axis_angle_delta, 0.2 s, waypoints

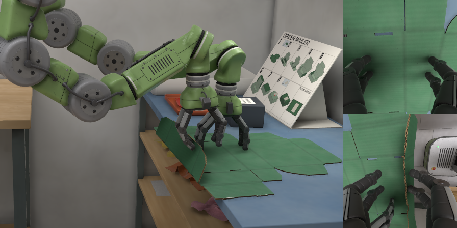R 493 -76 73, 10 1 -99, -99 0 -10, 54, tips 19 -43 147, 18 26 147, -18 23 145, -18 -43 147. L 598 56 16, 0 0 -100, 100 0 0, 113, tips 18 64 146, 18 -65 146, -18 -66 146, -18 64 146. Base. Camera 93 -1412 531, 22 94 -27, 97 -22 5

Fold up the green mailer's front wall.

right position: -3.1 0.1 0.5; rotation: 0.00 -1.00 0.00 6.2; gripper: 6.9; thumb: 0.0 0.0 0.0; index: 0.0 1.6 0.1; middle: 0.0 0.9 0.1; ring: 0.0 0.0 0.0
left position: -0.3 0.1 -0.9; rotation: 0.62 0.78 -0.07 0.2; gripper: 11.1; thumb: 0.0 0.0 0.0; index: 0.0 0.2 0.1; middle: 0.0 0.2 0.1; ring: 0.0 0.1 0.0
base: 0.0 0.0 0.0
